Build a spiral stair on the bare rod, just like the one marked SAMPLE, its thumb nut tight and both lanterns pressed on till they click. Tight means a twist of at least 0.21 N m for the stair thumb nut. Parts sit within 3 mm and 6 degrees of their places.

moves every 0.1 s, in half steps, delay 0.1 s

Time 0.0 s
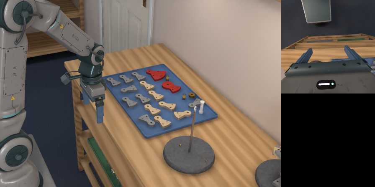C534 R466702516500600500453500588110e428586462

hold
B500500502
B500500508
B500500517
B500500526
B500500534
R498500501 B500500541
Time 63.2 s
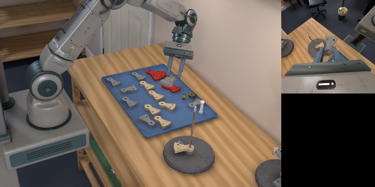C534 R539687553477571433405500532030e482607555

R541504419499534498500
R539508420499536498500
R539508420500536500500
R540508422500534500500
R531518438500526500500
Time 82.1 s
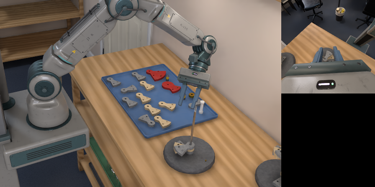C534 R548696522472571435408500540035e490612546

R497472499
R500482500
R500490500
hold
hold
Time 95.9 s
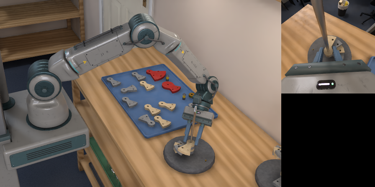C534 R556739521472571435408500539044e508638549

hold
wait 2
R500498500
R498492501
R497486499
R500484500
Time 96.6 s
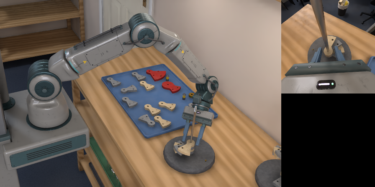C534 R556738521473571435408500539042e508637549

R500486500
R500492500
R499496498
hold
hold
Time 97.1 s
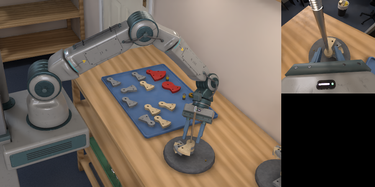C534 R556735521473571435408500539042e507635549

hold
R508484518
R516466539
R522452559e494496517
R517448566500498500503
R490458570500490500500
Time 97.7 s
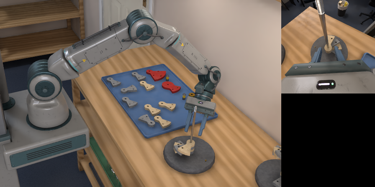C534 R559729528473571435408500539042e506635551

R459474574498482501493
R442482575498478501500
R438486573500476500500
R434488570500476500500
R433490568500476500500
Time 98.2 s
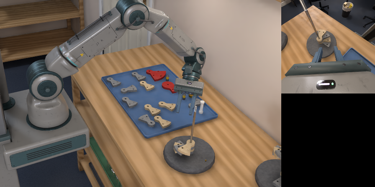C534 R549722548483571431403500524038e496624561

R436494569500478500500
R437500571500478500497
R435506572500478500500e468482528
R433512573501476502500
R435516572501476502500
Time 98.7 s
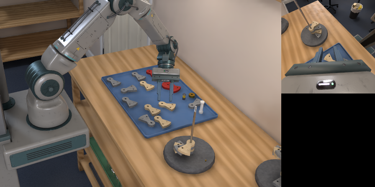C534 R531721567499570429400501502035e485616569

R435522572500478500500
R437528571500478500500
R439532567500478500500
R439536567500480500500
R440536569500480500500
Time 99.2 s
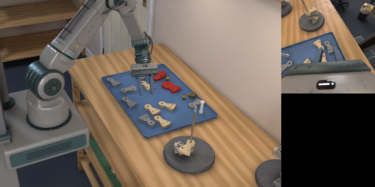C534 R514728586514571431402501481035e478617581

R440538569501478502500
R439538567501478502500
R443540565500480500500
R450540561500482500500
R468542541500488500500
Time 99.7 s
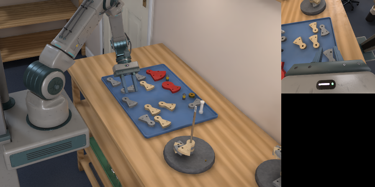C534 R499738604527570434408500462035e471624594

R485542518500494500500
R496534505
R497522499
R498512497
R501506497
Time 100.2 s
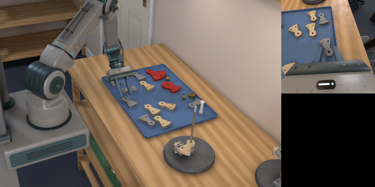C534 R494747610531570436410500457035e469631601

hold
hold
hold
R499502498
R499506498
R499508498
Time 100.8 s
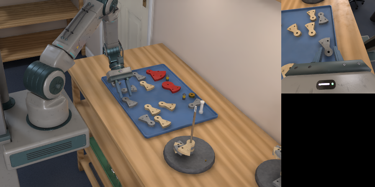C534 R494748609531570436410500457035e469632602

R502510499
R502512499
R501512497
R499510498
R500506500
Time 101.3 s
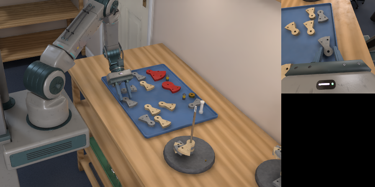C534 R494751609531570436410500457035e470634603

R501504502
hold
hold
R500500500500500500486
hold
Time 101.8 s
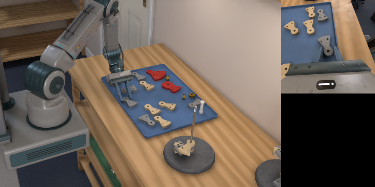C534 R494752609531570436410500457035e470635603

hold
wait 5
R499482498
R501464497
R509444488500502500500e502456467
R517430477500506500500
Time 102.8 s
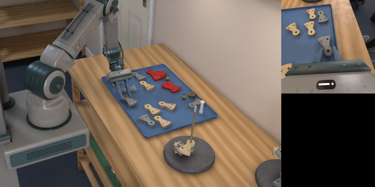C534 R494748609531570436410500456030e469632602

R527424464500510500500
R536424450500512500500
R542426444500514500500
R543424443500514500500
R542424444498514501500
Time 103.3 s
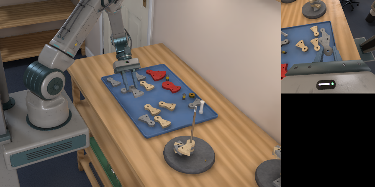C534 R502729599525571434406501465030e470617587

R541424442498514501500
R541426439500514500500
R540428438500514500500
R540428438499514498500
R543430438497516499500
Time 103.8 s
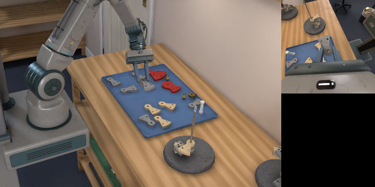C534 R513709583516571432403500477030e468605571

R547436436498516501500
R550442434500516500500
R553448428499518498500
R553456424499518498500
R555468420500518500500
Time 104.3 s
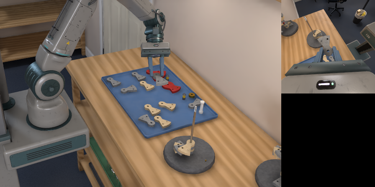C534 R525692565506571430400500492030e467599560

R555476420500518500500
R558488421500520500500
R559498422499520498500
R559504418497520499500
R558504416498520501500
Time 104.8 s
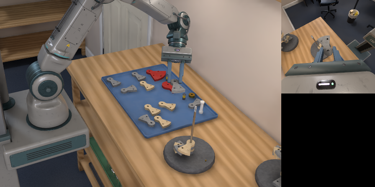C534 R540687544493571430401500511030e475602553

R558506416500520500500
R555508420499518498500
R543518438499514498500
R527526462500508500500e533526481
R512526484500504500500
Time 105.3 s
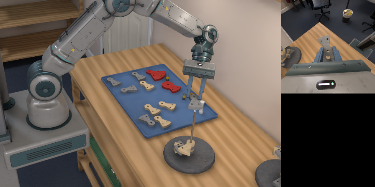C534 R555690523480571432404500528030e488611548

R502518496
R499510503
hold
hold
hold
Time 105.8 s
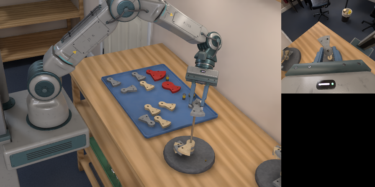C534 R556694521479571432404500529030e491613546

R498500501
R498502501
R498506501
R500510500
R500514500
R500516500
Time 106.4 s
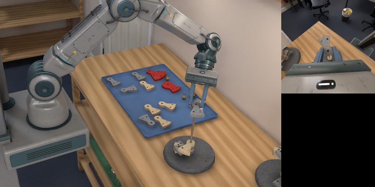C534 R556695521479571432404500529030e491613546

R501522502
R501528502
R500534500
R500540500
R500560500
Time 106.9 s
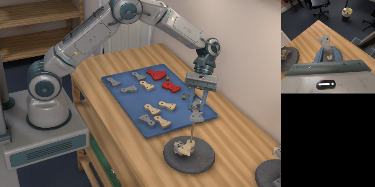C534 R556700521479570431404501530030e493616547

R501562502503500501500
R498548501
R498548501
R500550500
R500548500
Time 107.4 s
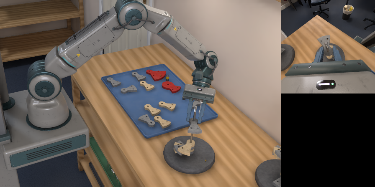C534 R556715521480571432404500529030e498621548

R498548501
R499548503
R499548503
R500548500
R500540500
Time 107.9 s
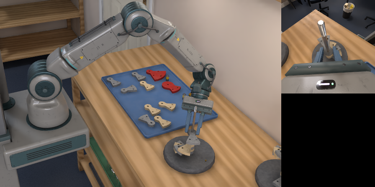C534 R556728521480571432404501529030e502628550

R500526500
R500514500
hold
hold
hold
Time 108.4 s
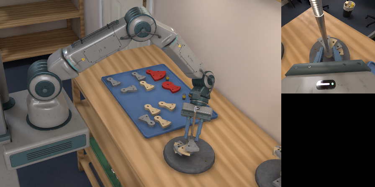C534 R556734521480571432404500529030e505632550

R497502499
R498504501
R498504501
R500506500
R500508500
R500508500
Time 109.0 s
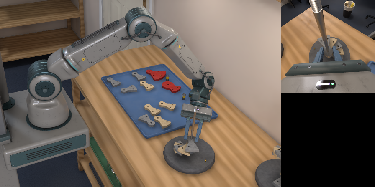C534 R556735521480571432404500529030e505633551

hold
hold
hold
R501504502
hold
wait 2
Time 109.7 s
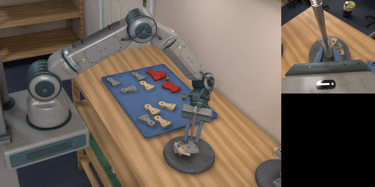C534 R556736521479570432404500529030e505634551

R500502500500500500514
R500502500500500500512
hold
hold
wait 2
R500498500
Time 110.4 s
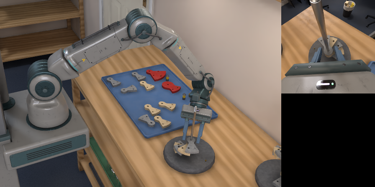C534 R556736521479571432404500529042e506634551

R500492500
R498488501
R498486501
R498488501
R500492500
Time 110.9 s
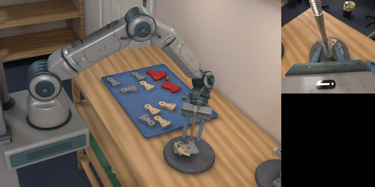C534 R556734521480571432404500529042e505632551

hold
R502498499
R500498500
R500498500
hold
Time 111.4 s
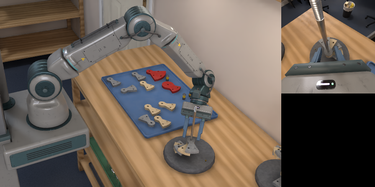C534 R556733521479571432404500529042e504632550

hold
R502478511
R506452522
R508426534
R509416541502502499503
R509420543502512496500
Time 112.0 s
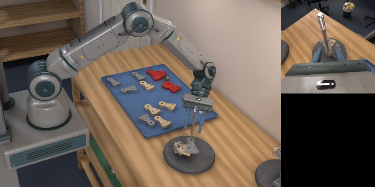C534 R557724525479571432404500529042e501627552

R507436544505524493495
R505458541507530492500
R504474535508534491496
R504484530508534491500
R504490528507534489500
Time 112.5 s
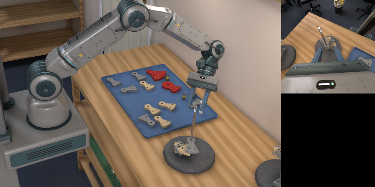C534 R559709537471576441413505549039e499625553

R503494529507534489500
R503496529508534491500
R504498528510534490500
R504498528509534488497
R504496528507534489500
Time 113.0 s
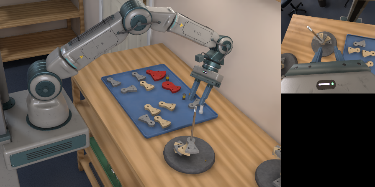C534 R559707544463583458433508574039e501627551

R504496528508534491500
R504500528508534491500
R504500528508534491500
R503500529507534492500
R505502529508536493497
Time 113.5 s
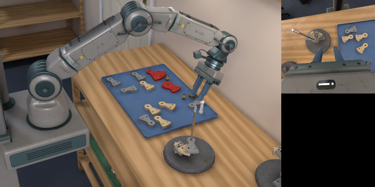C534 R560706552461589476460507592036e502627550

R507504528509536495507
R509504527507536496500
R508506530508536498500
R507506533508536498500
R509508532507534500500
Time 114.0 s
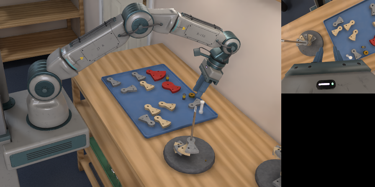C534 R562708560460592496493502600033e503628548

R509508532507534500503
R509510532508536502500
R508512530506536503496
R511514531507536505500
R513514531508536507500
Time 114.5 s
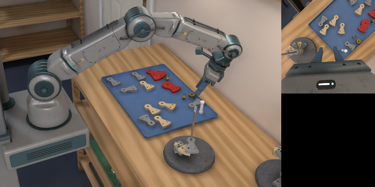C534 R564710568461591514526496597032e505631547

R512514530508534507500
R510518526508534509500
R510518526508534509500
R511518528508534509500
R512516530509534511500
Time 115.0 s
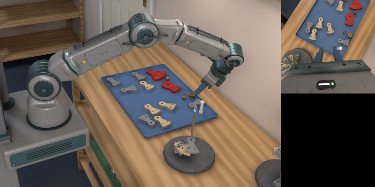C534 R567714577462586533556493583032e508636545

R513514527509534511500
R515516526509534508500
R513516527509534508500
R511518528509534511500
R512520530509534511500
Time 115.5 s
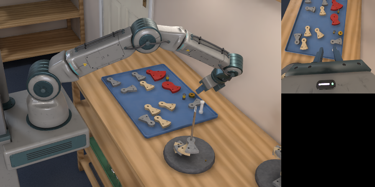C534 R571719584467579551579494561032e510640543

R514520529509534511500
R513522527508534509500
R513530523507530508500
R509538520507524508500
R507544512505514504500
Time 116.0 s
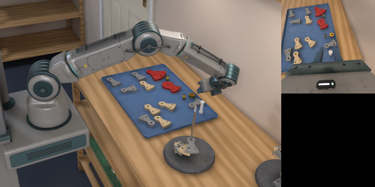C534 R574725592478572565594499533032e511642542

R502544503
R500532500
R500518500
R503510501
R503506501
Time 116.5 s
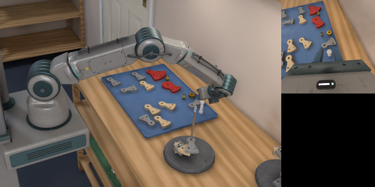C534 R575734594480571568596500528032e513647542

R500504500
R500502500
hold
hold
hold
R500514500
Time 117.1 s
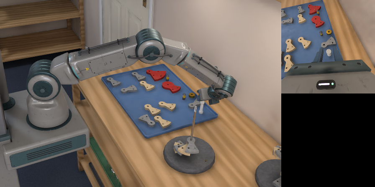C534 R575735594480571568596500528032e513648542

R501528497
R502542499
R502546499
R500542500
R502530499
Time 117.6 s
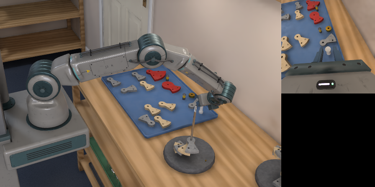C534 R576743593480571568596500528032e515654542

R502520499
R500512500
R500506500
hold
hold
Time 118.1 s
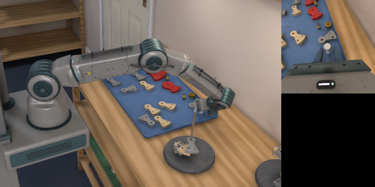C534 R576748593480571568596500528032e516658542

R500500500500500500474
hold
hold
hold
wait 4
R500482500
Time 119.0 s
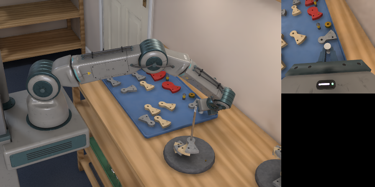C534 R576748593480571568596500528012e516658542

R501464497
R500446493
R502438483
R503438457
R503446429
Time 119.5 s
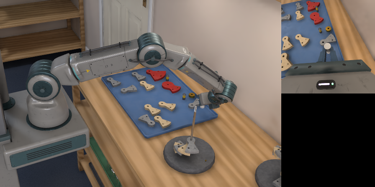C534 R576738592481571568596500528012e514651541

R505452412
R507456408
R506456409
R502456407
R498460404
